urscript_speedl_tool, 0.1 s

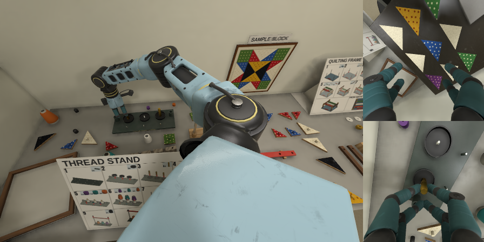R -309 561 482, 0 100 0, 46 0 -89, 7, tips 19 -10 130, 19 12 130, -19 5 130, -19 -5 130. L -480 317 -189, 0 100 0, -55 0 -83, 80, tips 18 48 131, 19 -48 131, -19 -49 131, -19 48 131. Base. Head -64 52. Camera 630, 0 79 61, 100 0 0

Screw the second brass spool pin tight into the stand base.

speedl(in_tool([-0.001, -0.012, 0.001, -0.10, 0.03, 0.78]), a=5) # right
rq_move(255) # right
set_thumb([0.000, 0.000, 0.000]) # right
set_index([0.000, 0.000, 0.000]) # right
set_middle([0.000, 0.000, 0.000]) # right
set_ring([0.000, 0.000, 0.000]) # right
speedl(in_tool([0.000, 0.000, 0.000, 0.00, 0.00, 0.00]), a=5) # left
rq_move(70) # left
set_thumb([0.000, 0.000, 0.000]) # left
set_index([0.000, 0.000, 0.000]) # left
set_middle([0.000, 0.000, 0.000]) # left
set_ring([0.000, 0.000, 0.000]) # left
set_base([0.000, 0.000, 0.00])
set_head([0.00, 0.00])
